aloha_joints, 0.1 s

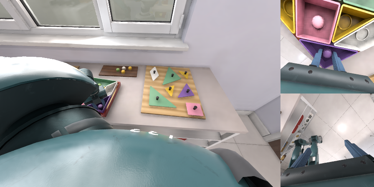R joints 48 91 -18 125 -71 113 -142, 287 -385 310, 0 0 -100, 0 -100 0, 110. L joints 74 113 -111 134 -112 60 -82, 186 429 36, -1 0 -100, 95 -30 0, 33. Torso joints 342. Base. Head 40 50. Camera 88 49 526, 49 41 -77, 64 -77 0
[1.284, 1.977, -1.933, 2.335, -1.949, 1.054, -1.436, 0.30, 0.838, 1.596, -0.317, 2.183, -1.238, 1.980, -2.474, 1.00, 0.342, 0.000, 0.000, 0.000, 0.697, 0.872]

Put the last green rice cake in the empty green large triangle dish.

[1.330, 1.990, -1.958, 2.339, -1.947, 1.078, -1.449, 0.30, 0.831, 1.615, -0.331, 2.190, -1.239, 1.953, -2.483, 1.00, 0.346, 0.000, 0.000, 0.000, 0.697, 0.872]
